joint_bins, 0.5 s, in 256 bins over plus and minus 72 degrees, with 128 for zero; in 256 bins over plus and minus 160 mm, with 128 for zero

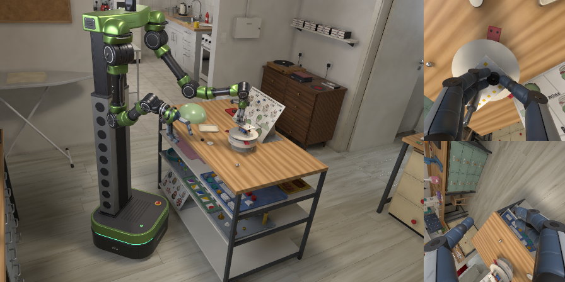R joints 27 -10 141 26 -55 154, 505 -361 325, 62 -12 -78, -78 -1 -62, 72, tips 0 -45 145, 12 44 147, -12 44 147. L joints 2 35 72 -37 -103 -100, 666 291 183, 0 -7 -100, -2 100 -7, 14, tips 0 16 144, 12 -15 145, -12 -16 146. Torso joints 717. Base. Camera 1009 -1755 1093, -22 86 -47, 95 29 9

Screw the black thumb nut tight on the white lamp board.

128 128 128 128 128 128 147 128 128 128 128 128 128 128 128 128 135 116 147 176 167 26 0 128 120 124 128 133 126 128 134 125 128 128 128 128
